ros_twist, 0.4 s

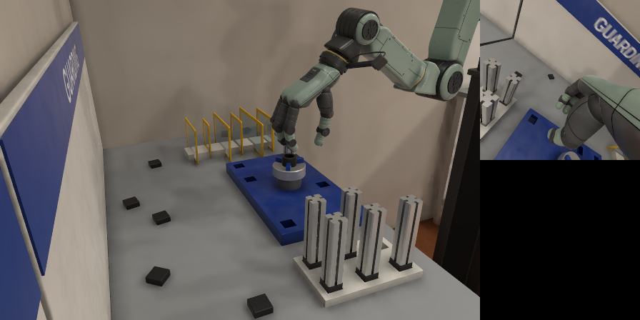R 587 144 225, 0 -1 -100, 100 10 0, 46, tips 19 23 148, 28 88 150, 5 89 150, -16 89 146. Base. Camera 900 873 532, -20 -89 -41, -97 23 -4

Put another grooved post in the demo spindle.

twist: {linear: {x: 0.054, y: 0.207, z: 0.001}, angular: {x: 0.00, y: 0.00, z: 0.00}}
gripper: {position: 0.046}
thumb: {thumb_x: 0.000, thumb_y: 0.000, thumb_z: 0.000}
index: {index_x: 0.000, index_y: 0.000, index_z: 0.000}
middle: {middle_x: 0.000, middle_y: 0.000, middle_z: 0.000}
ring: {ring_x: 0.000, ring_y: 0.000, ring_z: 0.000}
cmd_vel: {linear: {x: 0.000, y: 0.000}, angular: {z: 0.000}}
